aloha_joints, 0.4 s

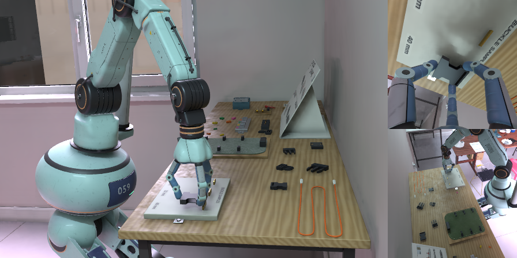R joints 26 25 104 7 41 -47, 415 -209 48, 0 0 -100, 96 29 0, 58, tips 0 -41 147, 29 16 148, -33 18 149. Torso joints 184. Base. Camera 961 -1192 482, -47 85 -23, 88 47 -5
[0.446, 0.435, 1.821, 0.117, 0.721, -0.825, 0.41, 0.000, -0.041, 0.147, 0.029, 0.016, 0.148, -0.033, 0.018, 0.149, 0.184, 0.000, 0.000, 0.000]

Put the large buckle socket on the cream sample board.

[0.446, 0.442, 1.822, 0.118, 0.714, -0.826, 0.31, 0.000, -0.039, 0.147, 0.022, 0.014, 0.147, -0.028, 0.017, 0.148, 0.184, 0.000, 0.000, 0.000]
